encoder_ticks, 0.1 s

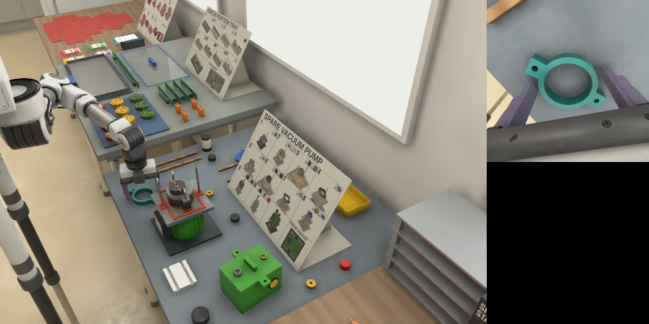R joints -78 82 117 143 116 82 35, 498 20 20, 0 0 -100, 97 -25 0, 91. Torso joints 679. Base. Camera 300 -1105 953, 37 71 -60, 88 -48 -3
1160,2979,3375,3680,3373,2976,2444,91,679,0,0,2048

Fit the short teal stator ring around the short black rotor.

1161,2977,3380,3678,3378,2973,2444,91,679,0,0,2048
